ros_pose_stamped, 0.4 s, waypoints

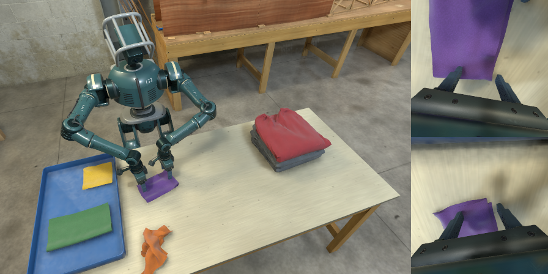R 481 -104 824, 4 0 -100, -98 -21 -4, 75. L 446 41 826, 4 -5 -100, -98 -21 -3, 75. Base. Camera 1324 -34 1938, -67 24 -70, 33 94 0
right_pose: {position: {x: 0.4811, y: -0.1036, z: 0.8240}, orientation: {x: -0.777, y: 0.630, z: -0.014, w: 0.013}}
right_gripper: {position: 0.0754}
left_pose: {position: {x: 0.4464, y: 0.0412, z: 0.8260}, orientation: {x: 0.776, y: -0.630, z: 0.031, w: 0.005}}
left_gripper: {position: 0.0753}
base: {forward: 0.0000, left: 0.0000, turn_left: 0.000}

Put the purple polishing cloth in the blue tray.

right_pose: {position: {x: 0.4809, y: -0.1035, z: 0.8129}, orientation: {x: -0.777, y: 0.630, z: -0.014, w: 0.014}}
left_pose: {position: {x: 0.4467, y: 0.0417, z: 0.8150}, orientation: {x: 0.776, y: -0.630, z: 0.031, w: 0.005}}
base: {forward: 0.0000, left: 0.0001, turn_left: 0.000}
